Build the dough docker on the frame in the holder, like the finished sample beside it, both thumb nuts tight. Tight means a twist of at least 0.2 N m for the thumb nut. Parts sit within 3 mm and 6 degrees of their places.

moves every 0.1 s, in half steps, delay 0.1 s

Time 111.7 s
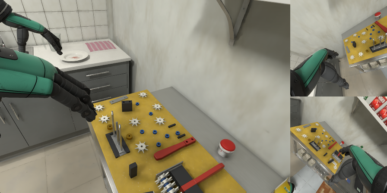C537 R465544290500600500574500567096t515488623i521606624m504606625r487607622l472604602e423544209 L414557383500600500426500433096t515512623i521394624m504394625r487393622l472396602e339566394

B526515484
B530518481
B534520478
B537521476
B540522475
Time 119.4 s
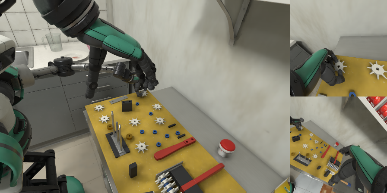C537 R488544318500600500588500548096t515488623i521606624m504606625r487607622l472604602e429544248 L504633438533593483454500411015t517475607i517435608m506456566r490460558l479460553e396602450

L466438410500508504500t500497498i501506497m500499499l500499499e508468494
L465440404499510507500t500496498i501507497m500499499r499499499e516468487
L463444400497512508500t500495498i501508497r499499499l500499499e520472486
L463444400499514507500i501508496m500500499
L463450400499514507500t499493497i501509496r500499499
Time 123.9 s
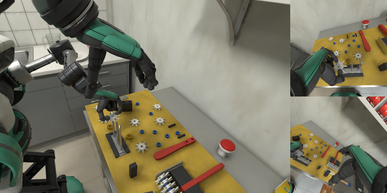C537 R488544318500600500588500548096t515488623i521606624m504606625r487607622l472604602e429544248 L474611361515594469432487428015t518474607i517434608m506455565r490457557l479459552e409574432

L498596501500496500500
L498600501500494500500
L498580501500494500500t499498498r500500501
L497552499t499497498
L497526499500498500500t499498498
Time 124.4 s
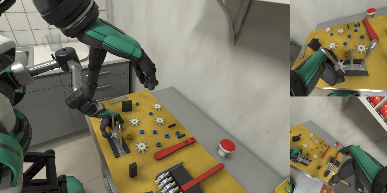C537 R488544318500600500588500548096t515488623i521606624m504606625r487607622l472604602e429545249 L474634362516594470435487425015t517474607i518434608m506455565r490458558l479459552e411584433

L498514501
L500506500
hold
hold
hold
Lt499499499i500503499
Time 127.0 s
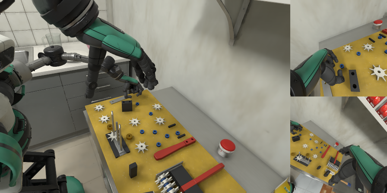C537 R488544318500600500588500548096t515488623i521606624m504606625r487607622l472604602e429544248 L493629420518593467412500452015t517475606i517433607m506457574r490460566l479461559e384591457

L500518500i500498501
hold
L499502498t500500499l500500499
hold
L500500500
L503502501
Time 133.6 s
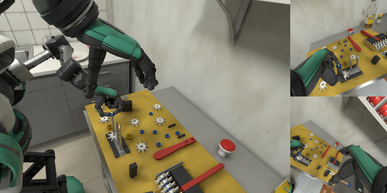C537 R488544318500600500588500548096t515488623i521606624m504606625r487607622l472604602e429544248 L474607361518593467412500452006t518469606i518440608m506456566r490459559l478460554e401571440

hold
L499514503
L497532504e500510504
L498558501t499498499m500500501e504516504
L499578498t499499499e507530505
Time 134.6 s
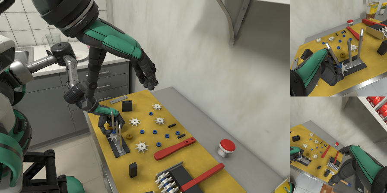C537 R488544318500600500588500548096t515488623i521606624m504606625r487607622l472604602e429544248 L474632362518593467412500452006t517469606i518440607m506456567r490459559l478460554e404581441

L498510501
L498506501
Lm500500501
hold
hold
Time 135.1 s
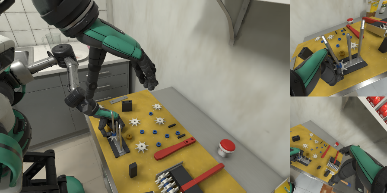C537 R488544318500600500588500548096t515488623i521606624m504606625r487607622l472604602e429544248 L474635362518593467412500452006t517468605i518440607m506456566r490459559l478460554e404583441

L500498500i500502500
Lt500500501i500501500m500500499
Lt500501500i500499500
L500496500500502500500t500502500i500498499
L499486498t500503500i500497499
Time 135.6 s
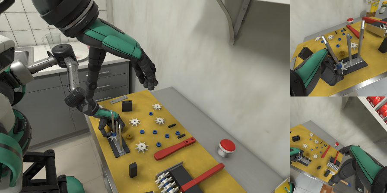C537 R488544318500600500588500548096t515488623i521606624m504606625r487607622l472604602e429544248 L474635362518593467412500452007t517469606i518439608m506456566r490459559l478460554e404583441

L495476503t500500499i500501500
L485476523500504500500t499505500i499494500m500500503r500500502l500500502
L471480548500512500500t499510502i498489500m500500505r500502503l500501504
L456486573500526500500t498512502i498486500m500500506r500502503e413502571
L447494585500536500500m500500505r500501503l501501503e388512579
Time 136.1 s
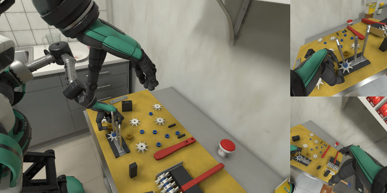C537 R488544318500600500588500548096t515488623i521606624m504606625r487607622l472604602e429544248 L470630368516593466409500458020t516478607i517429607m506456570r490460562l478460557e398582446

L446500583500540500500l501500502e379520572
L448506575500538500500t501501499r500500502e389522551
L459510556498528501500r500500502l500500501
L472510539498518501500
L484510522
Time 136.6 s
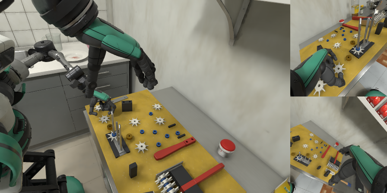C537 R488544318500600500588500548096t515488623i521606624m504606625r487607622l472604602e429544248 L457631387505593462401500487029t516483607i516423607m506456574r490460565l479461559e371586462

L494506510501504502500
L497502504
hold
L500500500
hold
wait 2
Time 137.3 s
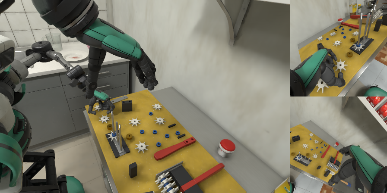C537 R488544318500600500588500548096t515488623i521606624m504606625r487607622l472604602e429544248 L455632389504593463401500490029t516483607i516423607m506456574r490460565l478461559e366588463

L512520492
L522538487
L519536488
L507522496t500498500i500503500
L501514502t500495500i500505500
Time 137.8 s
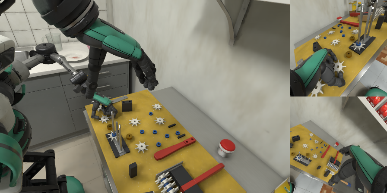C537 R488544318500600500588500548096t515488623i521606624m504606625r487607622l472604602e429544248 L459638387503593463401499490029t516483607i516423607m506456574r490460565l478461559e371590462

L498510501
Lt501496500i501505500
L500504500i500505500
Lt500498500i501505500
Li501505500
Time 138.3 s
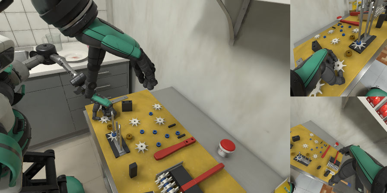C537 R488544318500600500588500548096t515488623i521606624m504606625r487607622l472604602e429544248 L459640387504593463401500490020t517478606i517430607m506456574r490460565l478461559e371591462

Lt499501500i500501500
Lt499497499i500503499m500500498r500499499l501500499
Lt500494498i501505497m500500497r500500497l501500497
Li501506498m500500497r500500497
Lt500493499i501508498m500500497r500500497l501500497
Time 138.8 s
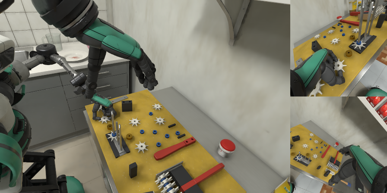C537 R488544318500600500588500548096t515488623i521606624m504606625r487607622l472604602e429544248 L459640387503593463401500490018t518477606i517432607m506456571r490460563l479461558e371591462

L500500500m500500497r500500497
L501494502i501509497m500500497r500500497l500500498
L503484501t500493498m500500497r500500497l500500498
L504460498i501508498m500500497r500499497l500500498e503476496
L504436494503502501500t500496498i501504499m500500497l500499498
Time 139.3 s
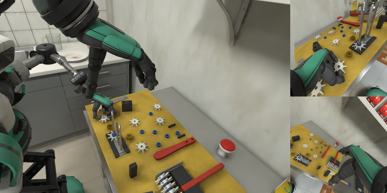C537 R488544318500600500588500548096t515488623i521606624m504606625r487607622l472604602e429544248 L459638387503593462401499489015t518476607i518435607m506456567r490460559l479461554e371590462

L509416487504504503500m500499498
L517406480504504504500t500498499r499498500l500499499
L526402471505504506500t499498499l500499500e548446471
L532402461506504508500m500500501e558440460
L538406452509506509500
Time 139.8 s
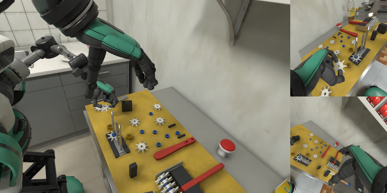C537 R488544318500600500588500548096t515488623i521606624m504606625r487607622l472604602e429544248 L463615383499594466400496492015t518474607i518434608m506455564r490458558l478459552e377579459

L542414441508506507500
L541434430507506505500
L535458427504504504500
L525482438504502503500e544474449
L514498457
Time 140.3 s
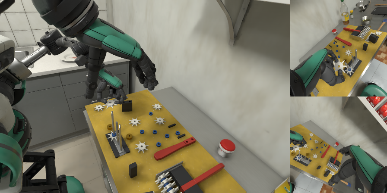C537 R488544318500600500588500548096t515488623i521606624m504606625r487607622l472604602e429544248 L473598366491596472401490497015t517474607i518434608m506455565r490458558l478459553e395567443

L506504477500500500500
L501502488
hold
L499500498
L500500500
hold
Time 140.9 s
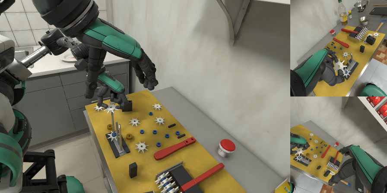C537 R488544318500600500588500548096t515488623i521606624m504606625r487607622l472604602e429544248 L474598361491596473401490497015t517474607i518434608m506455565r490458558l478459553e399565438

hold
L501504502498500505500
L502508504494500510500
hold
L501504502
L500506500
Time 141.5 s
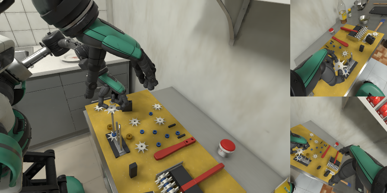C537 R488544318500600500588500548096t515488623i521606624m504606625r487607622l472604602e429544248 L474599361487595470401485497015t517474607i518434608m506455565r490458558l478459553e400567438

L497510499501500502500
L497512499
L499512498
L500512500
L500510500
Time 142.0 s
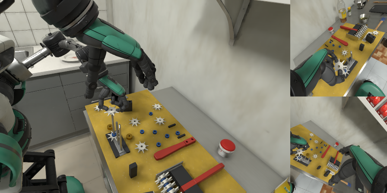C537 R488544318500600500588500548096t515488623i521606624m504606625r487607622l472604602e429544248 L474602361486595470401485497015t517474607i518434608m506455565r490458558l478459553e400568439

L498510501
L498510501
L501512502
L501512502
L498512501
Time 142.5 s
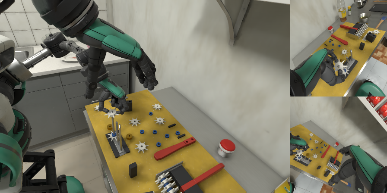C537 R488544318500600500588500548096t515488623i521606624m504606625r487607622l472604602e429544248 L474605362486595470401485497015t517474607i518434608m506455565r490458558l478459553e401569439

L498506501
hold
hold
L500516500
L500536500500498500500e500508504
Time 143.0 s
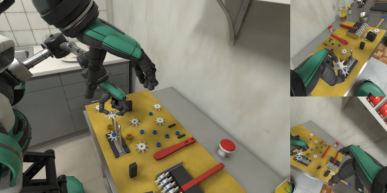C537 R488544318500600500588500548096t515488623i521606624m504606625r487607622l472604602e429544248 L474607362486595470401485497015t517474607i518434608m506455565r490458558l478459553e401570440

L500560500499496498500e501514506
L500574500499494498500e502520508
L500584500500494500500e505528506
L498580501500494500500e505528506
L497560499500496500500e504522504
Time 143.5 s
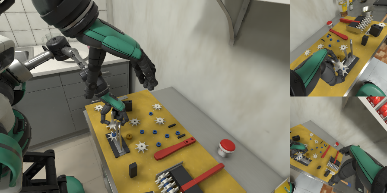C537 R488545318500600500588500548096t515488623i521606624m504606625r487607622l472604602e429545248 L474623362488595470401485494015t517474607i518434608m506455565r490458558l478459553e401574441

L497538499500496500500t501498498i500505498e504512500
L497522499
L500510500
L500504500
hold
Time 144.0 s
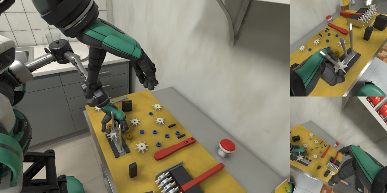C537 R488544318500600500588500548096t515488623i521606624m504606625r487607622l472604602e429545248 L474633361488595470402485491015t519475607i517434608m506455565r490458558l478459553e402578441

hold
Lt499499499i500502499
Lt499500500i500501500
Lt500501500i500499500
L500496500t500502500i500498500
L498486501t500503500i500497500
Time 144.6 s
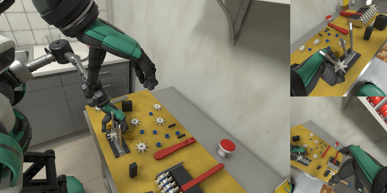C537 R488544318500600500588500548096t515488623i521606624m504606625r487607622l472604602e429545248 L474633361488595470402485491015t518475607i517434608m506455565r490458558l478459553e402578441

L501476506500498500500t500503500i500497500
L512474528499490498500t498507500i499490499m500501503r500501502l500501502
L526480552499480498500t498505500i499492500m500501505r500501505l500501504
L541488564498460496500i499495500m500500506
L552492563499444494500t500497499i500504500m500500506r500501506l501501505e499482494
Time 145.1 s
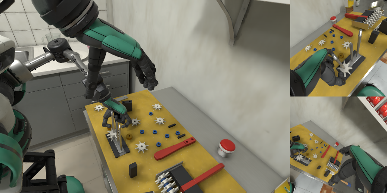C537 R488544318500600500588500548096t515488623i521606624m504606625r487607622l472604602e429545248 L477628367491595469402486484027t517482607i517424607m506456568r490459560l478460555e400577443

L555494555500432491500t500494500e511478481
L554496549502428490500t500495500i500505500e520480472
L550500546502426490500i500504500e529484461
L552500545504424489500
L556502544504424491500i500502500
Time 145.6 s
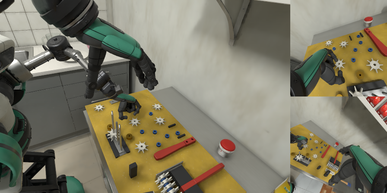C537 R488544318500600500588500548096t515488623i521606624m504606625r487607622l472604602e429544248 L492627382517594470427491432019t517477607i517429608m506456574r490460566l479461560e403572438

L559502542505426493500t500501500
L559510542506432495500t500495498i501506498m500500498r500500498l500500498e551512423
L556516541506440495500t500500499i500501500m500500501r501500500l501500500
L545518531506454495500t501499500i500498500m500500501r500500501l500500501
L530524520505468497500t500501501r500500501l500500501e528540454
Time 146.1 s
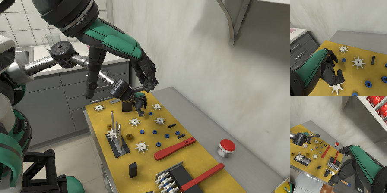C537 R488544318500600500588500548096t515488623i521606624m504606625r487607622l472604602e429544248 L507628394535593491481498402014t517474605i518434607m506456573r490460565l479461559e415575421

L516520510504482498500e520540474
L506514504502490499500e510528488
hold
L500502500
hold
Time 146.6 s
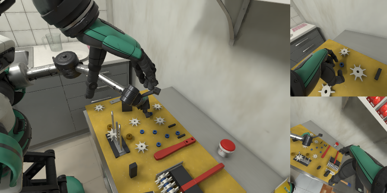C537 R488544318500600500588500548096t515488623i521606624m504606625r487607622l472604602e429544248 L512633397537593499498500400017t517475606i517431607m506456574r490460566l479461560e420582414

hold
L512518510e503526501
L520534521e505546502
L516534519e504546503
L508520507t501497500i500502501
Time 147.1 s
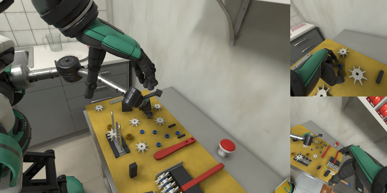C537 R488544318500600500588500548096t515488623i521606624m504606625r487607622l472604602e429544248 L514637400537593499498500400017t517475606i517431607m506456574r490460566l479461560e420587414

L502512499t501495500i500504501
L498508496i500505500e499514503
L499504498i501505500e499516503
Li501505500e502514499
L501502502t500499500i501505500
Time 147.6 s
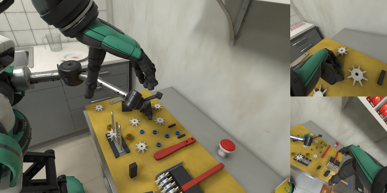C537 R488544318500600500588500548096t515488623i521606624m504606625r487607622l472604602e429544248 L515640400537593499498500400009t518470606i518436608m506456574r490460566l479461560e421592414

L498502501t500498500i501505500
Li500505500
Lt500499499i500502499
Lt500497498i500503497m500500497r500500497l500500498
Lt500494497i501505496l501500497
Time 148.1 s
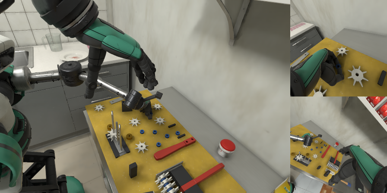C537 R488544318500600500588500548096t515488623i521606624m504606625r487607622l472604602e429544248 L515640400537593499498500400006t518470606i518440608m506456574r490460566l479461560e421593415

L498496501t500495498i501505497m500500497r500500497
L497482499t499495498i501507498m500500497r500500497l501499497
L496454496500504500500t499496498m500500497r500500497
L490428489500510500500t499498499i501505498m500500497r500500497l500500498
L478410479500522500500t500499499i501504498m500500497r500499497l500500498e482448531
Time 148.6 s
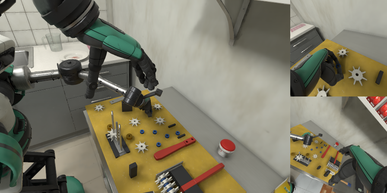C537 R488544318500600500588500548096t515488623i521606624m504606625r487607622l472604602e429544248 L514634400537593499496500400005t518468606i518440609m507456569r490460561l479460555e420591415

L465404466500534500500r500499498e472440546
L450408454500546500500r500499499l500499499e463446556
L439416446498556501500t500498498i501505497r499499499
L428424438498562501500t500497498i501506497m500499499l500499499
L422434430498564501500m500499498r500499498
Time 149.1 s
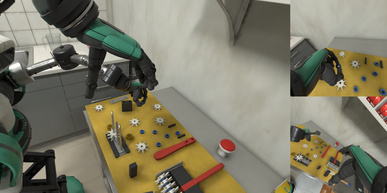C537 R488544318500600500588500548096t515488623i521606624m504606625r487607622l472604602e429544248 L502611388534593485459500409005t518468606i518440608m507456566r490459558l479459553e413578427

L419444424500564500500t499496498i501507497m500499497l500499498
L420456422500562500500t499495497i501507496r500499498
L425468426499552503500
L432482431499542503500
L448496446498530501500
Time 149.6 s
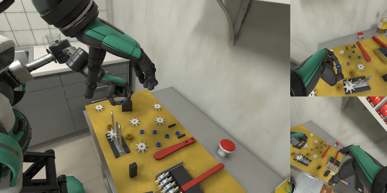C537 R488544318500600500588500548096t515488623i521606624m504606625r487607622l472604602e429544248 L481599368522593470419501441006t518468606i518440608m507455563r490457556l478458551e405576437

L463506463498518501500
L479508481499510503500t499497498i501507497r500499500
L490506489t499499499i501505498
L498504496500502500500i501504498m500501501r500500501l501501501
L499502498m500501502r500501502l501501502
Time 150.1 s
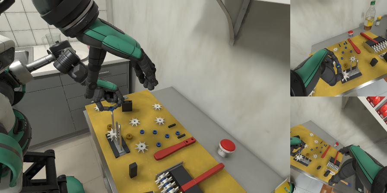C537 R488544318500600500588500548096t515488623i521606624m504606625r487607622l472604602e429544248 L474600361518593467412500452006t518468606i518440609m507455563r490457556l478458551e405577438

Lt500499499m500501503r500501502
Lr500501502l500500502
hold
hold
L503500501
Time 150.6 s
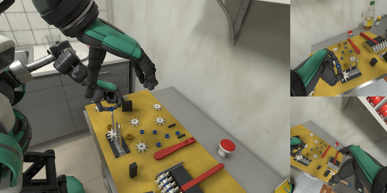C537 R488544318500600500588500548096t515488623i521606624m504606625r487607622l472604602e429544248 L474600361518593467412500452005t518468606i518440608m507456566r490458559l478459554e405577438

L503504501
L500508500
L499510498
L500510500
L500512500
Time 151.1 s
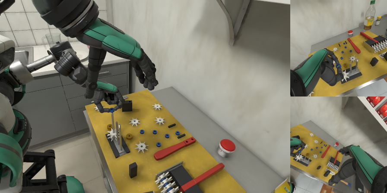C537 R488544318500600500588500548096t515488623i521606624m504606625r487607622l472604602e429544248 L475602361518593467412500452005t518468606i518440608m507456566r490458559l478459554e405578438

L500512500
L500510500
L500510500
L500510500
L498510501
